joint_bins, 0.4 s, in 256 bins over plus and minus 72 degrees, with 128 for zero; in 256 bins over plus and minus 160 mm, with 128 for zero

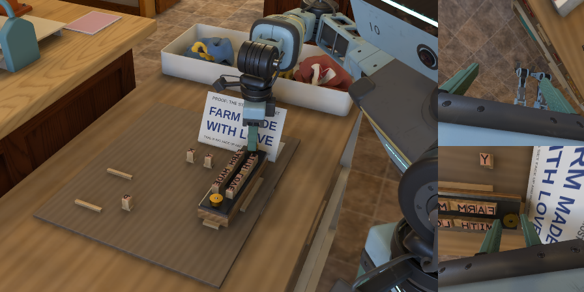R joints 96 92 -57 141 -86 92 69, 329 -372 84, 0 0 -100, -35 -94 0, 34. L joints 161 59 -86 108 121 -115 57, 414 307 329, 0 0 -100, 0 -100 0, 110. Torso joints 278. Base. Camera 630 496 737, -20 -78 -59, -97 23 2

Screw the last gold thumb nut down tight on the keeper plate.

124 127 132 128 128 129 40 80 128 128 128 128 128 128 128 255 128 128 128 128
